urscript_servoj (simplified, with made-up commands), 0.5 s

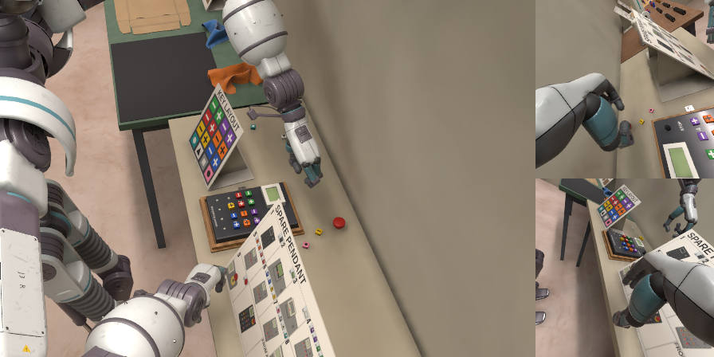R joints 31 90 -73 134 49 -16 3, 310 -294 878, 4 5 -100, 58 81 6, 70, tips 21 13 153, 30 103 155, 6 104 155. L joints 112 24 -136 102 95 -9 -3, 631 -38 971, 9 -3 -100, -29 96 -5, 15, tips 24 -33 134, 26 -83 136, 9 -54 93. Torso joints 569. Base. Camera 275 -1004 2094, 17 65 -74, 97 -24 1
right: servoj([0.5385, 1.5682, -1.2785, 2.3310, 0.8573, -0.2859, 0.0502])
right: rq_move(105)
right: set_thumb([0.021, 0.013, 0.153])
right: set_index([0.030, 0.103, 0.155])
right: set_middle([0.006, 0.104, 0.155])
left: servoj([1.9507, 0.4258, -2.3722, 1.7719, 1.6606, -0.1557, -0.0609])
left: rq_move(224)
left: set_thumb([0.024, -0.033, 0.134])
left: set_index([0.026, -0.083, 0.136])
left: set_middle([0.009, -0.054, 0.093])
set_torso([0.569])
set_base([0.000, 0.000, 0.0000])

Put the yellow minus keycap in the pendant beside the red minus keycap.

right: servoj([0.5368, 1.5678, -1.2801, 2.3282, 0.8627, -0.2826, 0.0444])
left: servoj([1.5758, 0.5192, -1.9774, 1.5707, 1.9645, -0.4210, -0.8485])
left: rq_move(223)
left: set_thumb([0.024, -0.034, 0.133])
left: set_index([0.025, -0.083, 0.136])
set_base([0.000, 0.000, 0.0001])
